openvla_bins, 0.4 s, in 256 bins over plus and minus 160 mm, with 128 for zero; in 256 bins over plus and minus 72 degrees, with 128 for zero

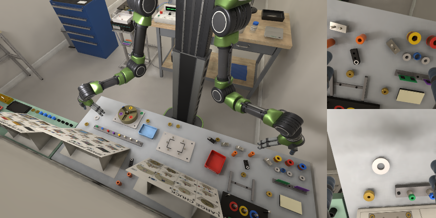R -493 11 1093, 6 58 81, 94 25 -25, 126, tips 0 -75 146, 12 74 147, -12 74 147. L 572 203 790, 3 58 82, 96 21 -19, 126, tips 0 75 145, 12 -74 147, -12 -74 147. Base. Camera 1808, -4 -58 -81

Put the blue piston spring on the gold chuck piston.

128 128 128 128 128 128 255 128 128 128 128 128 128 128 128 128 137 129 128 128 127 127 255 128 128 128 128 128 128 128 128 128 128 128 128
